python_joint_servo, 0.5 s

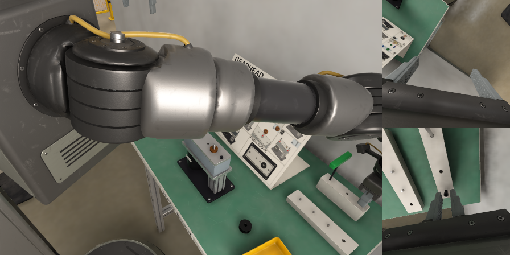R joints 74 45 -131 31 -47 35 -152, 516 -663 899, 0 0 -100, 91 -40 0, 18. L joints 118 18 -110 81 -84 27 150, 582 188 1256, 0 0 -100, 0 100 0, 110. Torso joints 895. Base. Camera -92 -473 1554, 61 41 -68, 55 -83 0
right.servo_j([1.296, 0.790, -2.294, 0.534, -0.816, 0.611, -2.656])
right.gripper.move(0.018)
left.servo_j([2.051, 0.317, -1.917, 1.415, -1.463, 0.478, 2.615])
left.gripper.move(0.110)
torso.move(0.895)
base.move(0.000, 0.000, 0.000)

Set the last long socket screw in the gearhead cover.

right.servo_j([1.286, 0.783, -2.294, 0.518, -0.813, 0.619, -2.657])
